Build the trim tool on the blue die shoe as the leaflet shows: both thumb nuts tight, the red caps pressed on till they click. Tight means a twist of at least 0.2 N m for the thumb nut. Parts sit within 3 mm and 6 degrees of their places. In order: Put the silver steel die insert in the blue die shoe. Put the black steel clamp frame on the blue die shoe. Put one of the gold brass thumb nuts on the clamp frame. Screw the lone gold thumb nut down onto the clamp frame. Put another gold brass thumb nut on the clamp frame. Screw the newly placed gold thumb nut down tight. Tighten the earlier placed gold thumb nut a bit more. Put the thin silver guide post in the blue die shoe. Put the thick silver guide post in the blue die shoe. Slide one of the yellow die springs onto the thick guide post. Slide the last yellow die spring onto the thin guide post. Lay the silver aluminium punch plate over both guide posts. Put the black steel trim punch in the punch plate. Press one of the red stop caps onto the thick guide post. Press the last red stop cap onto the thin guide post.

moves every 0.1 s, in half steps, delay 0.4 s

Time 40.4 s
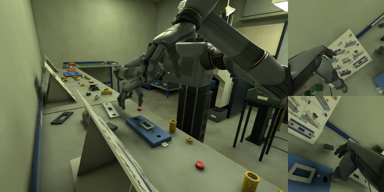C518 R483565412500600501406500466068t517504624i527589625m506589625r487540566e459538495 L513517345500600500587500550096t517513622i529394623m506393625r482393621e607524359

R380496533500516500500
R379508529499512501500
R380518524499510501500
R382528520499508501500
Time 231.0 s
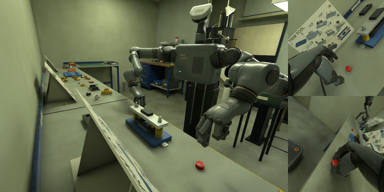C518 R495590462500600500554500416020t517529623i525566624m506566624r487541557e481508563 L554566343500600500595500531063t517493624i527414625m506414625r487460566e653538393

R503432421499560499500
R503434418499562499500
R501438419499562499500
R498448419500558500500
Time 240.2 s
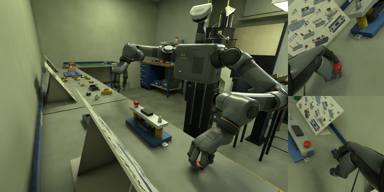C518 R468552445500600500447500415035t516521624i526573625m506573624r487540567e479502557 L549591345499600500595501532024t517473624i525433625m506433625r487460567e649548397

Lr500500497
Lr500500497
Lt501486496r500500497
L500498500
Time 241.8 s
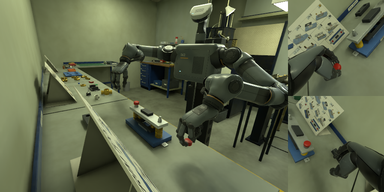C518 R468552445500600500447500415035t516521624i526573625m506573624r487540567e479502557 L538574357499600500595501532020t517470623i525434624m506434624r487458556e644546394

L454484557
L466498543
L482506525
L494506511
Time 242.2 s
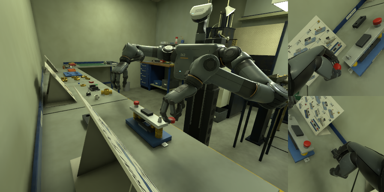C518 R468552445500600500447500415035t516521624i526573625m506573624r487540567e479502557 L526561372500600500595500532020t517470623i525434624m506434624r487458556e633545390

hold
L500502500
hold
hold
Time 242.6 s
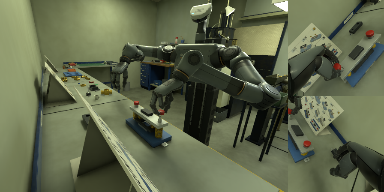C518 R468552445500600500447500415035t516521624i526573625m506573624r487540567e479502557 L518559382500600500595500532020t517470623i525434624m506434624r487458556e625546390

hold
L501502499
L500506497
L499508496
L497508497
L497506497
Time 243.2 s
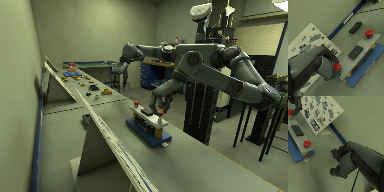C518 R468552445500600500447500415035t516521624i526573625m506573624r487540567e479502557 L518560382499600500595501532020t517470623i525434624m506434624r487458556e625546390

L497504497
L497504497
L497506497
L500506500
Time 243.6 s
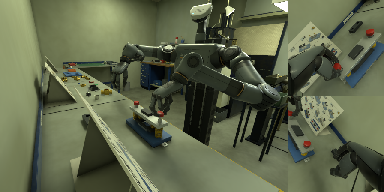C518 R468552445500600500447500415035t516521624i526573625m506573624r487540567e479502557 L517562381500600500595500532020t517470623i525434624m506434624r487458556e625547391

L501504501
L501502501
hold
hold
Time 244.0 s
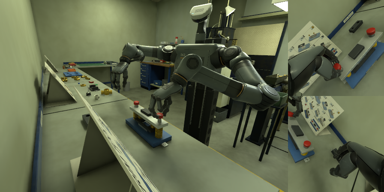C518 R468552445500600500447500415035t516521624i526573625m506573624r487540567e479502557 L517563381500600500595500532020t517470623i525434624m506434624r487458556e625547391

L500504500t502482494i499508498m500509497
L500508500t504471488i499514496m500515494r500500501
L500514500t504465484i499517494m500518492
L500518500i499518494r500499500
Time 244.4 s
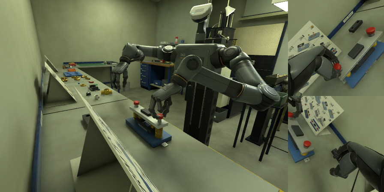C518 R468552445500600500447500415035t516521624i526573625m506573624r487540567e479502557 L517563381499600500595501532020t517470623i525434624m506434624r487458556e625547391

L500522500
L500524500m500519492
L501524499
hold
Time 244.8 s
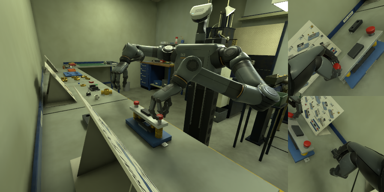C518 R468552445500600500447500415035t516521624i526573625m506573624r487540567e479502557 L517564381499600500595501532018t517469623i525435624m506435624r487458557e626548391

L501522499502500496500
hold
hold
L503510500
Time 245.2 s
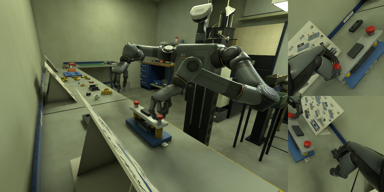C518 R468552445500600500447500415035t516521624i526573625m506573624r487540567e479502557 L517565381498600499595502532017t517469623i525436624m506435624r486457556e626548392

L506502500t503474490i499513496m500514495
L503500500t501491498i500504499m500505499
Lt500501500i500499500m500499500
Li500499500
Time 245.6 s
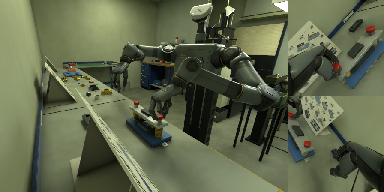C518 R468552445500600500447500415035t516521624i526573625m506573624r487540567e479502557 L517565381499600499595502532017t517469623i525436624m506435624r486457556e626548391

L503502500t500501500i500498500m500498500
Lt500501500i500498500m500498500
Lt500507500i500495500m500495500r500501502
Lt500508500i501493500m500493500r500501505
